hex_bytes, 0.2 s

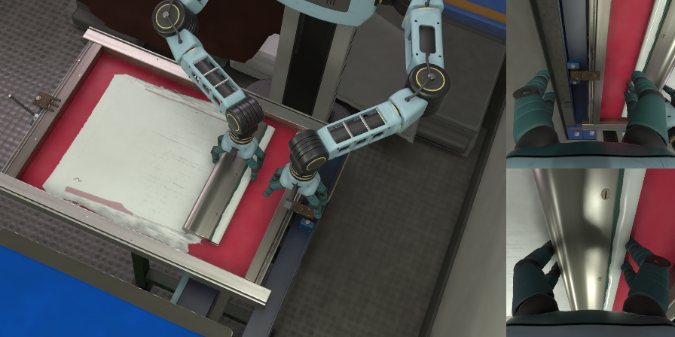R 96 1756 947, -2 100 -1, 92 1 -40, 88, tips 19 -50 132, 19 54 132, -19 54 131, -19 -50 132. L 224 1629 793, 0 100 0, -92 0 40, 112, tips 19 64 132, 19 -64 131, -19 -64 131, -19 64 131. Camera 1778, 7 88 47, 100 -8 0

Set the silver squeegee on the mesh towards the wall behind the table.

80B80381A7F781D8005848006CE81E800A23887800A1488080061788C800800800800800800000800800800800800800800800800800800800
